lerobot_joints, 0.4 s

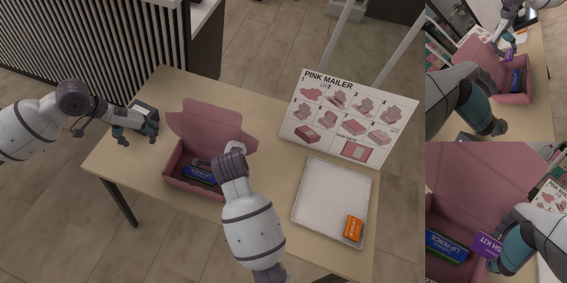R joints 56 28 -40 103 24 -85 39, 764 -110 127, 3 0 -100, 100 5 3, 47, tips 21 22 153, 30 89 155, 6 89 154. L joints 60 49 -37 105 78 -70 -18, 691 202 200, 5 -7 -100, -55 83 -9, 66, tips 21 -15 153, 30 -101 154, 6 -101 155. Torso joints 529. Base. Camera 290 -219 993, 52 20 -83, 40 -92 3
{"right_j1.pos": 56.2, "right_j2.pos": 27.8, "right_j3.pos": -39.6, "right_j4.pos": 103.2, "right_j5.pos": 23.8, "right_j6.pos": -85.3, "right_j7.pos": 38.9, "right_grip.pos": 39, "right_thumb_x.pos": 21.3, "right_thumb_y.pos": 21.5, "right_thumb_z.pos": 153.0, "right_index_x.pos": 29.5, "right_index_y.pos": 88.5, "right_index_z.pos": 154.6, "right_middle_x.pos": 5.8, "right_middle_y.pos": 88.9, "right_middle_z.pos": 154.4, "left_j1.pos": 59.7, "left_j2.pos": 49.4, "left_j3.pos": -37.3, "left_j4.pos": 105.4, "left_j5.pos": 78.2, "left_j6.pos": -70.0, "left_j7.pos": -18.0, "left_grip.pos": 56, "left_thumb_x.pos": 21.0, "left_thumb_y.pos": -14.6, "left_thumb_z.pos": 153.3, "left_index_x.pos": 30.0, "left_index_y.pos": -100.9, "left_index_z.pos": 154.3, "left_middle_x.pos": 5.6, "left_middle_y.pos": -101.4, "left_middle_z.pos": 154.7, "t1.pos": 528.7, "forward.pos": 0.0, "left.pos": 0.0, "turn_left.pos": 0.0}

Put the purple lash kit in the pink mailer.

{"right_j1.pos": 56.2, "right_j2.pos": 20.0, "right_j3.pos": -45.7, "right_j4.pos": 100.9, "right_j5.pos": 16.9, "right_j6.pos": -86.3, "right_j7.pos": 44.1, "right_grip.pos": 27, "right_thumb_x.pos": 22.9, "right_thumb_y.pos": 38.9, "right_thumb_z.pos": 150.1, "right_index_x.pos": 29.4, "right_index_y.pos": 77.6, "right_index_z.pos": 152.5, "right_middle_x.pos": 5.9, "right_middle_y.pos": 83.3, "right_middle_z.pos": 153.1, "left_j1.pos": 59.7, "left_j2.pos": 49.3, "left_j3.pos": -37.3, "left_j4.pos": 105.5, "left_j5.pos": 78.1, "left_j6.pos": -69.9, "left_j7.pos": -17.9, "left_grip.pos": 56, "left_thumb_x.pos": 21.0, "left_thumb_y.pos": -14.5, "left_thumb_z.pos": 153.3, "left_index_x.pos": 30.0, "left_index_y.pos": -101.0, "left_index_z.pos": 154.4, "left_middle_x.pos": 5.1, "left_middle_y.pos": -101.6, "left_middle_z.pos": 154.6, "t1.pos": 529.0, "forward.pos": 0.0, "left.pos": 0.0, "turn_left.pos": 0.0}
